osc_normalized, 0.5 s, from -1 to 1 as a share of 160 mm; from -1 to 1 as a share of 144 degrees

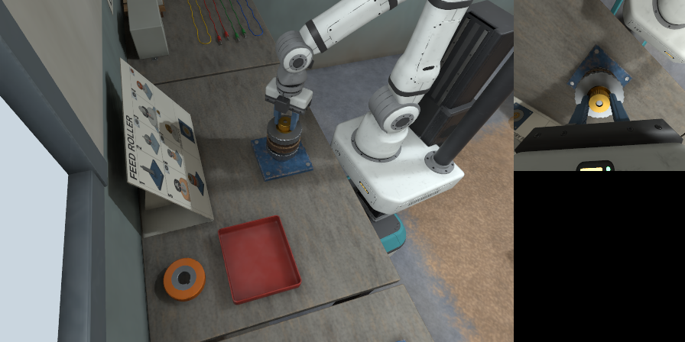R 382 -69 157, 0 0 -100, -60 80 0, 37. Base. Camera 709 458 806, -24 -52 -82, -91 40 1

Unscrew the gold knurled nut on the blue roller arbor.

[0.001, 0.004, 0.005, 0.000, 0.000, 0.417, 0.56, 0.000, 0.000, 0.000]
